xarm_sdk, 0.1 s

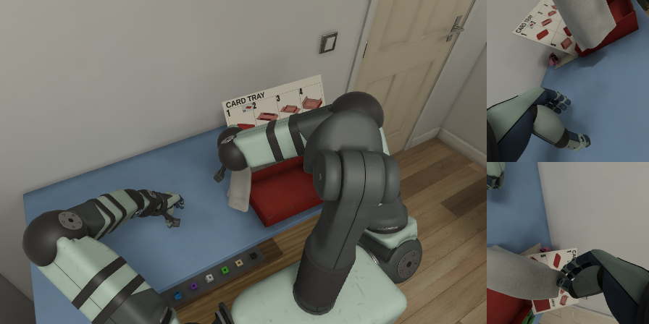R 495 -98 306, 11 -57 -81, 99 10 7, 1, tips 13 34 103, 19 48 105, 3 49 105, -11 43 102. L 533 115 87, 0 -1 -100, -70 71 -1, 61, tips 12 -2 104, 18 -76 106, 3 -76 106, -11 -77 102. Base. Camera -85 207 911, 62 -33 -71, -47 -88 0
right.set_servo_cartesian([494.8, -97.9, 306.4, 175.1, 35.1, 92.8])
right.set_gripper_position(13)
right.move_thumb(13.3, 34.3, 103.2)
right.move_index(19.1, 47.7, 104.9)
right.move_middle(3.3, 48.6, 104.7)
right.move_ring(-10.7, 43.5, 102.4)
left.set_servo_cartesian([533.0, 115.2, 87.4, -179.6, -0.1, -135.4])
left.set_gripper_position(643)
left.move_thumb(12.0, -2.4, 104.5)
left.move_index(17.8, -76.2, 105.6)
left.move_middle(2.9, -75.8, 105.5)
left.move_ring(-10.6, -77.0, 102.3)
base.move(0.0, 0.0, 0.0)

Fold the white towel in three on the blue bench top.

right.set_servo_cartesian([494.9, -98.2, 306.4, 175.1, 35.1, 92.8])
right.set_gripper_position(0)
right.move_thumb(15.0, 54.3, 93.3)
right.move_index(17.1, 34.8, 99.5)
right.move_middle(3.7, 41.5, 101.6)
right.move_ring(-10.7, 43.4, 102.4)
left.set_servo_cartesian([533.2, 115.0, 87.5, -179.6, -0.1, -135.4])
left.set_gripper_position(641)
left.move_thumb(12.1, -2.9, 104.5)
left.move_index(17.7, -75.9, 105.6)
left.move_middle(3.0, -76.0, 105.5)
left.move_ring(-10.6, -76.7, 102.2)
base.move(0.0, 0.3, 0.0)
